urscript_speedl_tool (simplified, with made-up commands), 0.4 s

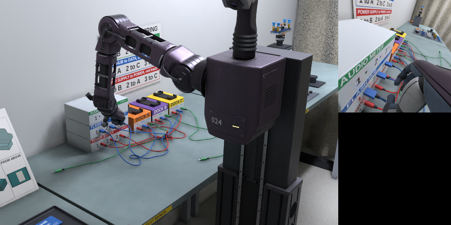R -229 669 1553, -32 90 28, 64 -1 77, 11, tips 15 22 90, 15 56 92, 6 36 62, -8 34 55, -18 33 50. Base. Camera 1642, 0 37 93, 100 -1 0

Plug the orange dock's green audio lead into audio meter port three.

speedl(in_tool([-0.002, -0.001, -0.003, 0.00, 0.00, 0.00]), a=5)
rq_move(221)
set_thumb([0.000, 0.000, 0.000])
set_index([0.000, 0.000, 0.000])
set_middle([0.000, 0.000, 0.000])
set_ring([0.000, 0.000, 0.000])
set_little([0.000, 0.000, 0.000])
set_base([0.001, 0.000, 0.000])
